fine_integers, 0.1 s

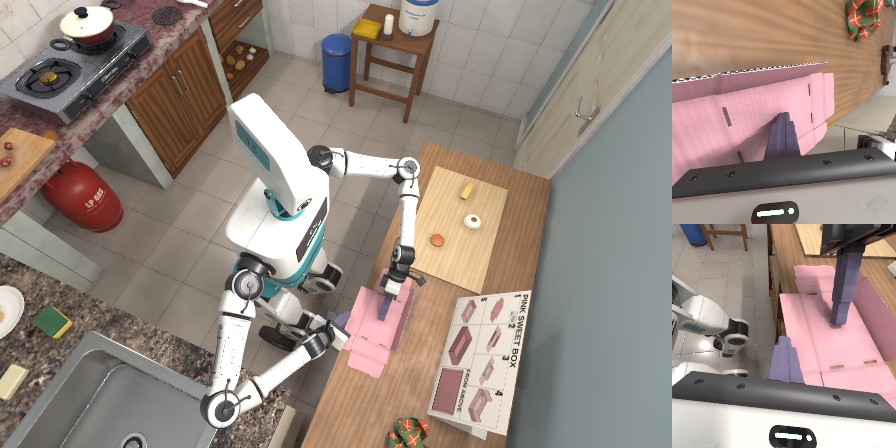R 313 -107 14, 15 69 -71, 98 -22 -1, 0. L 432 -58 16, 3 -65 -76, 2 -76 65, 0. Base. Camera 425 -457 1356, -20 44 -87, 91 42 0
31294,-10716,1422,-19802,-15795,-8012,0,43163,-5798,1583,24316,336,238,0,0,0,0

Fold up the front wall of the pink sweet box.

31988,-10693,2218,-19828,-15788,-8167,0,43088,-5068,-488,24762,403,113,0,22,3,2
